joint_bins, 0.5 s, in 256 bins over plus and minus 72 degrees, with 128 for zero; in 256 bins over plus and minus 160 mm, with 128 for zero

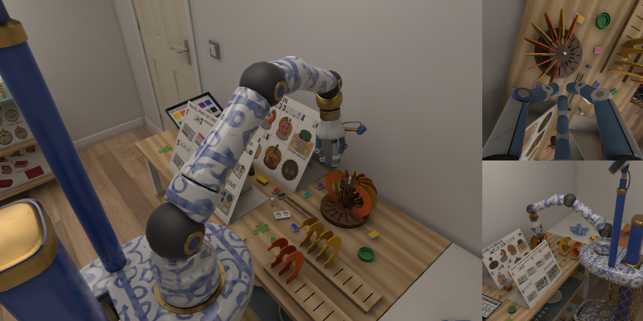R joints -12 49 1 67 -14 69 -154, 622 78 186, -3 -22 -97, -99 12 0, 15, tips 0 -16 146, 13 7 146, -13 8 147. Torso joints 589. Base. Camera -58 -426 821, 44 67 -60, 80 -59 -6

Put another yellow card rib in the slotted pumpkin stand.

129 121 121 143 133 128 153 26 128 128 128 128 128 128 128 128 128 128 128 128 128
